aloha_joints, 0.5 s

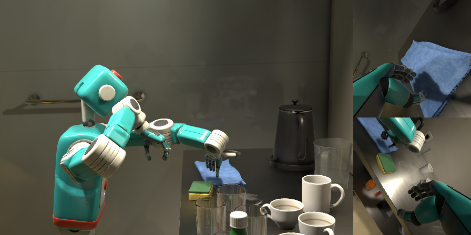R joints 130 61 -73 136 -80 95 -112, 269 -121 170, -1 0 -100, 98 18 -1, 31, tips 10 10 82, 13 51 83, 3 51 83, -8 52 80, -18 53 72. L joints 104 -1 -102 40 67 -117 125, 447 114 45, -1 16 -99, 6 -99 -16, 31, tips 10 -11 82, 14 -51 83, 3 -51 83, -8 -51 81, -18 -53 72. Torso joints 259. Camera 377 -1461 564, -4 98 -21, 100 3 -3
[1.806, -0.012, -1.776, 0.694, 1.161, -2.038, 2.181, 0.48, 0.010, -0.011, 0.082, 0.014, -0.051, 0.083, 0.003, -0.051, 0.083, -0.008, -0.051, 0.081, -0.018, -0.053, 0.072, 2.273, 1.060, -1.278, 2.375, -1.399, 1.651, -1.958, 0.49, 0.010, 0.010, 0.082, 0.013, 0.051, 0.083, 0.003, 0.051, 0.083, -0.008, 0.052, 0.080, -0.018, 0.053, 0.072, 0.259]

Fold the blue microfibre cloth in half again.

[1.756, -0.042, -1.792, 0.739, 1.065, -1.902, 2.347, 0.48, 0.010, -0.010, 0.082, 0.013, -0.051, 0.082, 0.003, -0.051, 0.083, -0.008, -0.051, 0.080, -0.019, -0.052, 0.072, 2.273, 1.060, -1.278, 2.376, -1.399, 1.651, -1.958, 0.49, 0.010, 0.010, 0.082, 0.014, 0.052, 0.083, 0.003, 0.052, 0.082, -0.008, 0.052, 0.080, -0.019, 0.052, 0.073, 0.259]
